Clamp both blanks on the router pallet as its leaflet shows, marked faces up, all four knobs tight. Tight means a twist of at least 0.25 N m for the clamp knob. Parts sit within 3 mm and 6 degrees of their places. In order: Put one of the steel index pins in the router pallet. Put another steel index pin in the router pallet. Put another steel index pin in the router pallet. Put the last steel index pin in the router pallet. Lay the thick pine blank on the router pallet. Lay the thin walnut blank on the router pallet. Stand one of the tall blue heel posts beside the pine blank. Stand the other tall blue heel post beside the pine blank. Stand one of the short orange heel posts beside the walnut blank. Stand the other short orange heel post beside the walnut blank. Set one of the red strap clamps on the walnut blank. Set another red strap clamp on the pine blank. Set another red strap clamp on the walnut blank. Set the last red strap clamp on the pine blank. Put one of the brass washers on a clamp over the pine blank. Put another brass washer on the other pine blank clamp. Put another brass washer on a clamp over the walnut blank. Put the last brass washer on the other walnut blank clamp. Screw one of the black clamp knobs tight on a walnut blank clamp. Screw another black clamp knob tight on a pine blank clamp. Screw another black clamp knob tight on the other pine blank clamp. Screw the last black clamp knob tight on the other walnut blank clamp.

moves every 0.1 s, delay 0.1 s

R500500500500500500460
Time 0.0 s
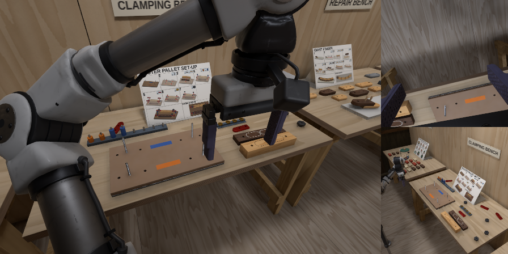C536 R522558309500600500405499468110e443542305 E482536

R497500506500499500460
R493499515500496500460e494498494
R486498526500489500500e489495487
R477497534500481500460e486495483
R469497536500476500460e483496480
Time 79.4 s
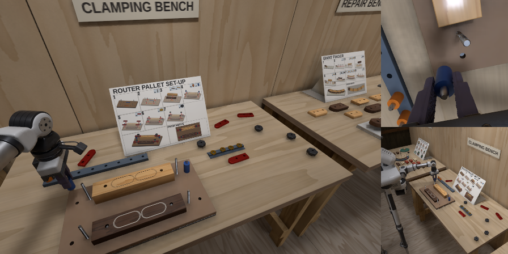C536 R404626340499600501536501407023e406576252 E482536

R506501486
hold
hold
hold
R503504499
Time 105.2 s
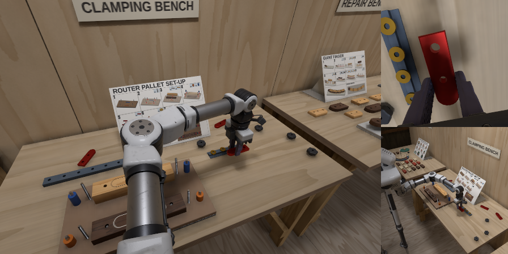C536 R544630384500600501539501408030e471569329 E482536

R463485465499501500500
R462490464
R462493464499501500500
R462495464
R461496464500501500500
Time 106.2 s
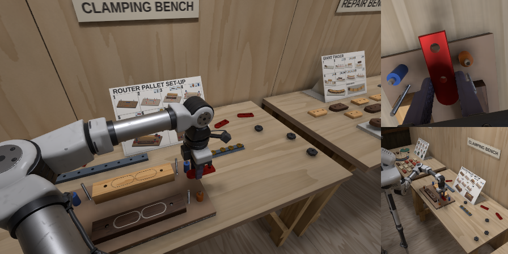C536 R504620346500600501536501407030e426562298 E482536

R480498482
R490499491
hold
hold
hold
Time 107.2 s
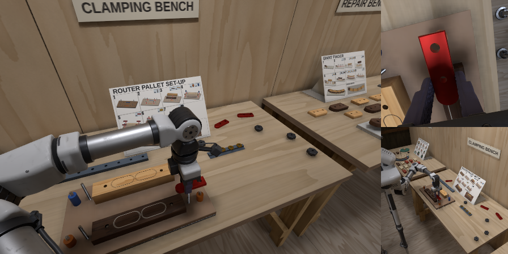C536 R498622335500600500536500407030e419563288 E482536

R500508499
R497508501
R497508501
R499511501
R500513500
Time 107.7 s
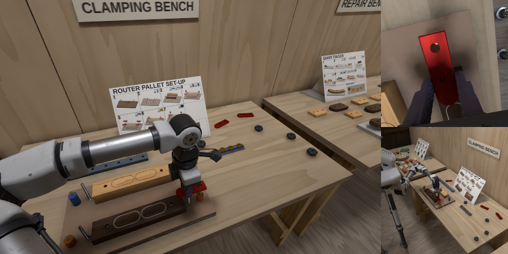C536 R498627335500600500536500407030e419565289 E482536

R501514500
R501514500
R500514500
R500513500
R500508500
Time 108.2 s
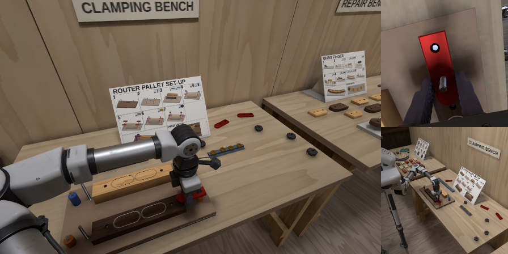C536 R498634335500600500536500407030e419568289 E482536

hold
hold
R500502499500500500520
hold
hold
hold
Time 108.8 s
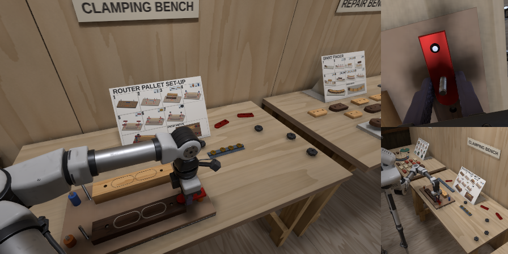C536 R498635335500600501535501407030e419569290 E482536

hold
hold
hold
hold
R500490501
R501478501
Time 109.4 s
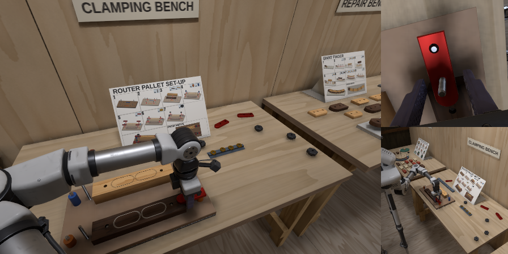C536 R498635334500600500535500406050e419569289 E482536

R508467503
R517463507
R530472514499502500500
R542485520499505500500
R548497522500508500500
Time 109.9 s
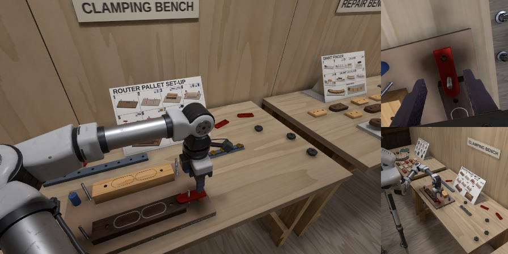C536 R507619339500600500533500406050e425561295 E482536

R549504523501510500500
R548507523501511500500
R548508522500511500500
R548509522500511500500
R548509523500511499500
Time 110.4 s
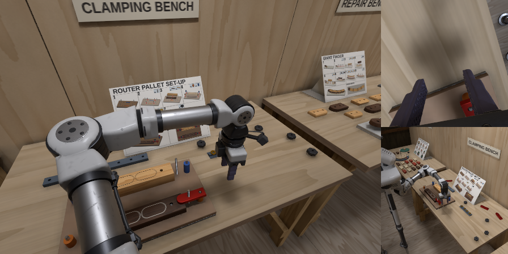C536 R534622351500600499515500401050e447561316 E482536

R547509523501511499500
R547509523501511500500
R548509523501511500500
R548509523501511499500
R547509523501511499500
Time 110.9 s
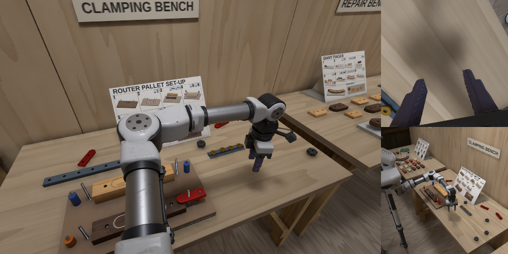C536 R560627364500600500494500400050e473566329 E482536

R547509523501511500500
R546509522500510500500
R543508521500508500500
R534507517
R523505512501502499500
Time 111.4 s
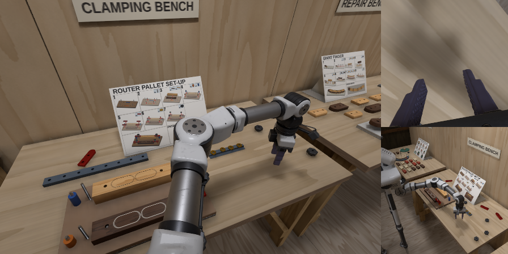C536 R584631375500600499477499403050e502572333 E482536

R511503507
R503501503501500500500
hold
R500500500
hold
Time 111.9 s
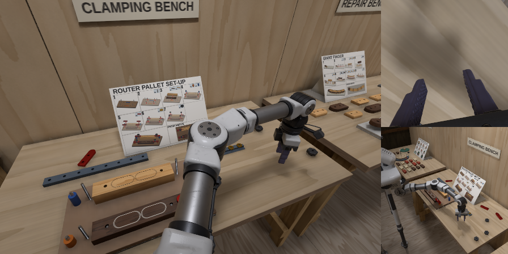C536 R588632378500600500476500403050e510573332 E482536

B501498501
B503494503
B506489506
B509484509
B512480511
B514476513
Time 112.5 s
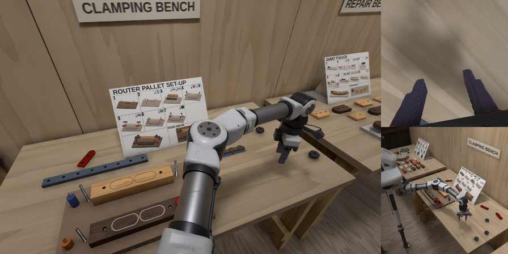C536 R588632378500600500477500403050e510573332 E482536

B516473514
B518469516
B520466518
B521464520
B523462521
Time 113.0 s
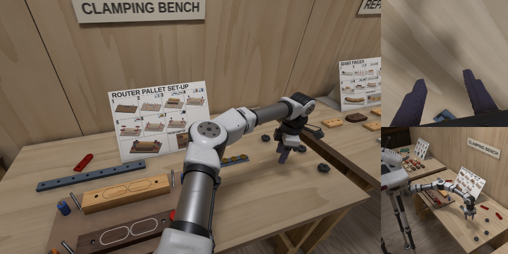C536 R588632378500600500477500403050e510573332 E482536

B524460522
B525458523
B526457523
B526457524
B526457524
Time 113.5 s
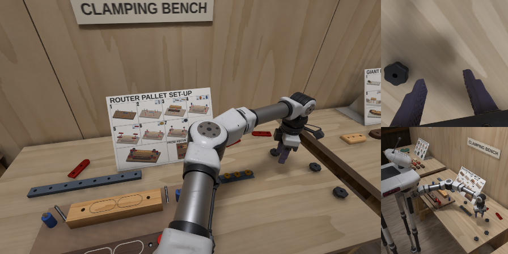C536 R588632378500600500477500403050e510573332 E482536

B525457523
B524458522
B524460522
B523462521
B521464519
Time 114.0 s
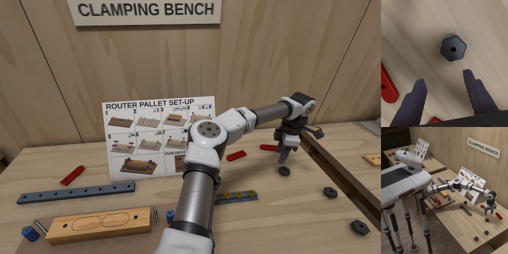C536 R588632378500600500476500403050e510573332 E482536

B519467518
B518470516
B516474514
B513477512
B511481511
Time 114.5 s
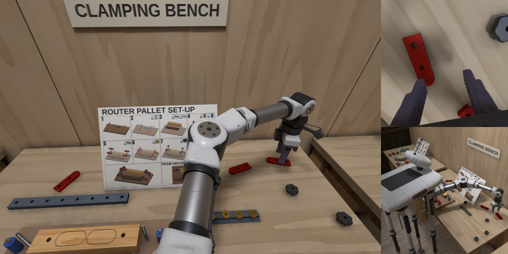C536 R588632377500600500477500403050e510573332 E482536

B508485508
B506490505
B503495503
hold
hold
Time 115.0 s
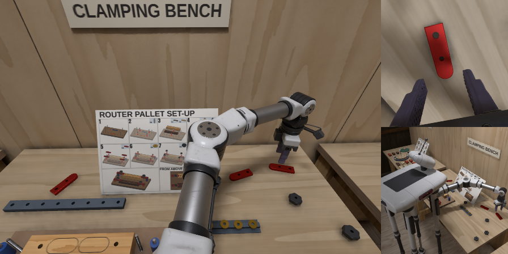C536 R588632377500600500477500403050e510573332 E482536

hold
hold
E501500
E516501
E542502
E565504
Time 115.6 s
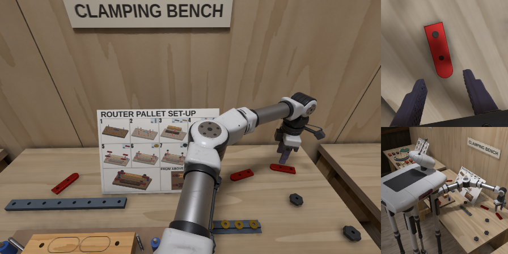C536 R593632375500600500473500404050e513573332 E483536

E571504
E553503
hold
hold
hold
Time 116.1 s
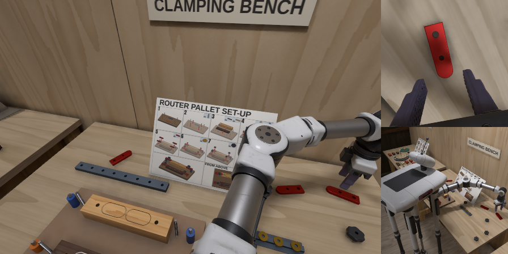C537 R630632344500600500448500415050e541573325 E499537

hold
hold
hold
R502509499
R504520499
R504527498
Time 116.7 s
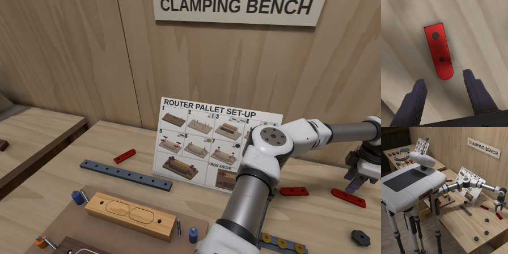C537 R632634342500600500447500415050e543573324 E500537

R504528498
R502525499
R501520501
R500511501
hold
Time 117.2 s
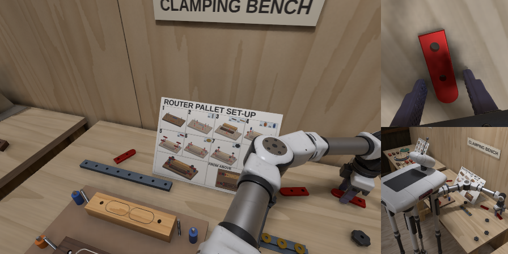C537 R633647342500600500447500415050e545581323 E500537

hold
R500500500500500500460
R500500500500500500460
R500500500500500500460
hold
R500500500500500500460
R500500500500500500470
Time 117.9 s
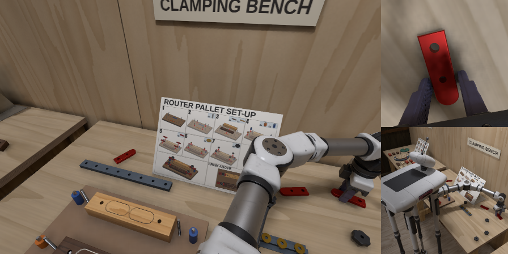C537 R633647342500600500447500415030e545581324 E500537

hold
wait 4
R500490500
R499479499
R497468498
R494464496
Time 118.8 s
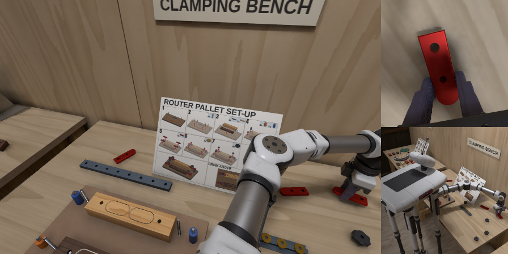C537 R633641341500600500447500415030e544577324 E500537

R491469495
R490480494
R493491496
hold
R500499500
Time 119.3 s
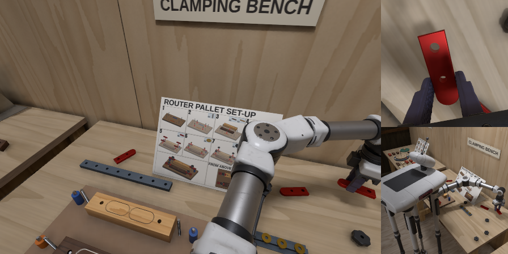C537 R629630339500600500447500415030e539571325 E500537

hold
R499499499
R492494496
R483488491500499500500
R471485484500495500500
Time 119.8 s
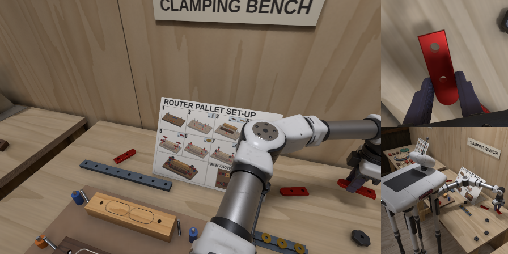C537 R628629338500600500447500415030e538570326 E500537

R460487478500491500500
R453492476499485500500
R450496478499480500500
R449497482499475500500
R447497486499472501500
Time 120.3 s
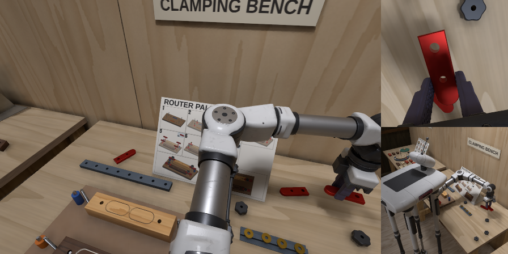C537 R607623328501600501466501406030e515564332 E500537

R445497491499470501500
R445497493499470500500
R445497495499470500500
R445498496499470500500
R444498497499469500500
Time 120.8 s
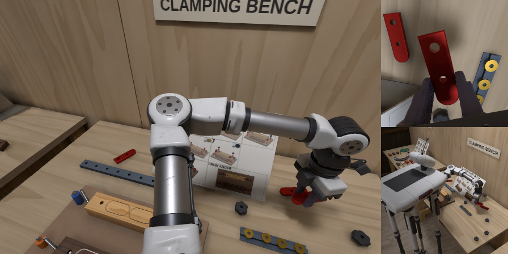C537 R577622323501600501520500402030e487557330 E500537

R444497498499469501500
R445497498499470501500e446495476
R445497499500470500500e445510476
R444497500500470500500e445511471
R444497501499470500500e448504464
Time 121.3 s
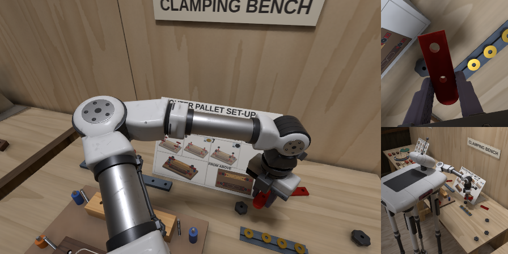C537 R547620321500600500569500428030e456555318 E500537

R444498500499470501500e452499458
R445497501500470501500
R445497501500470500500
R445497501500470500500
R445498502500471500500
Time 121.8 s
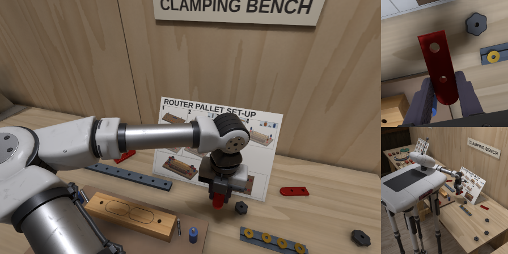C537 R517619321500600500597500477030e431555294 E500537

R445497502500471501500
R444497502500470501500
R444497502500470500500
R445497502500471500500
R445497502500471501500
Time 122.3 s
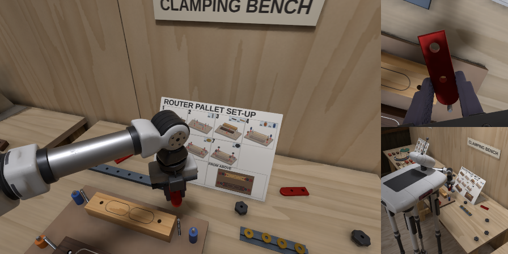C537 R487617322501600500595499532030e417555264 E500537

R445497502500470501500e495501461
R445497502500470500500
R445497502500471500500
R445497502500472501500
R445497502500475501500
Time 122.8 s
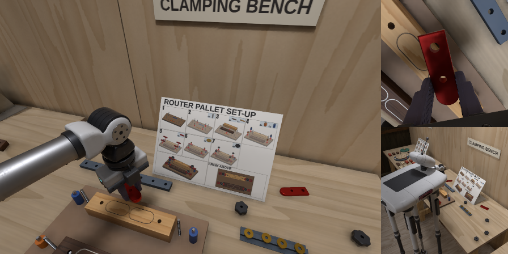C537 R458616323501600500563499578030e415555243 E500537

R445497503500479500500
R447497502500484500500
R450497502500489501500
R460498501500494501500
R472499501
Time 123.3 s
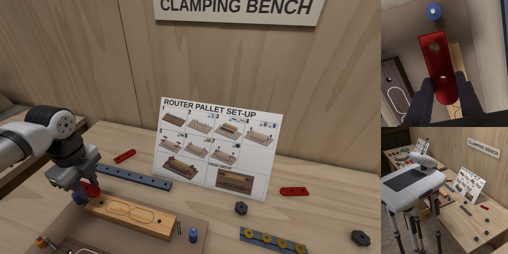C537 R426614325500600500531500595030e415556234 E500537

R486499501
hold
R500499500
hold
R500500501500499500500
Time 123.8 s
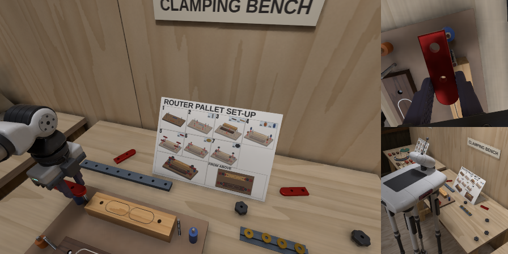C537 R421614325500600500530500595030e415556234 E500537

R501503505
R501506509500499500500
R502507511500499500500
R502507510
R501507506501499500500
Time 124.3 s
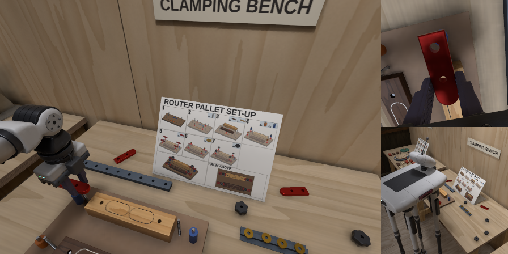C537 R422617328500600500528500596030e415557237 E500537

R501508501
R501508498
R501509498
R501511500
R500513500
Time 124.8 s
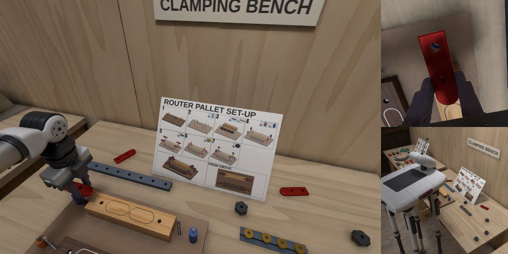C537 R422622329500600500527499596030e414559238 E500537

R500513500
R500513500
R500514500
R500513500e498509503
R500508500e498508500
